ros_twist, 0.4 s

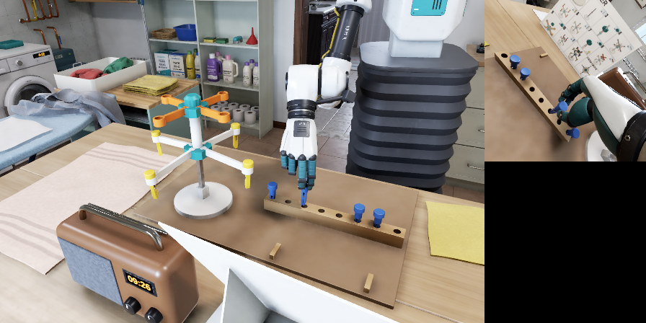R 532 -281 112, 0 0 -100, 100 9 0, 15, tips 15 30 124, 24 60 126, 6 60 125, -10 40 60, -21 40 54. Base. Camera 1229 -238 553, -84 -23 -49, -24 97 -4

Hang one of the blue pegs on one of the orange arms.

twist: {linear: {x: -0.008, y: -0.083, z: 0.226}, angular: {x: -0.01, y: -0.02, z: -0.10}}
gripper: {position: 0.000}
thumb: {thumb_x: 0.000, thumb_y: 0.003, thumb_z: 0.000}
index: {index_x: 0.000, index_y: 0.000, index_z: 0.000}
middle: {middle_x: 0.000, middle_y: -0.004, middle_z: -0.001}
ring: {ring_x: -0.001, ring_y: 0.002, ring_z: -0.006}
little: {little_x: -0.001, little_y: 0.003, little_z: -0.006}
cmd_vel: {linear: {x: 0.000, y: 0.000}, angular: {z: 0.000}}
